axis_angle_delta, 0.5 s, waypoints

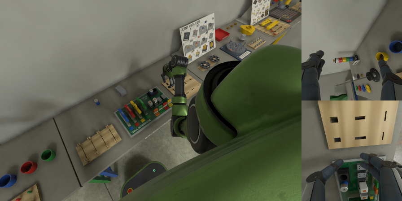R 498 -502 91, -6 1 -100, -100 -3 6, 39, tips 0 -29 145, 12 28 146, -12 27 146. L 498 532 265, 75 55 -37, -29 -22 -93, 126, tips 0 75 145, 12 -74 147, -12 -74 147. Base. Head -37 57. Camera 89 -42 807, 43 -33 -84, -60 -80 0

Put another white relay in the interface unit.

right position: 3.8 -14.5 -1.3; rotation: -0.41 -0.74 -0.54 1.6; gripper: 4.0; thumb: 0.0 0.0 0.0; index: 0.0 0.0 0.0; middle: 0.0 0.0 0.0
left position: 0.0 -0.1 0.0; rotation: -0.78 0.28 0.57 0.1
base: 0.0 0.0 0.0
head: 0.1 0.0
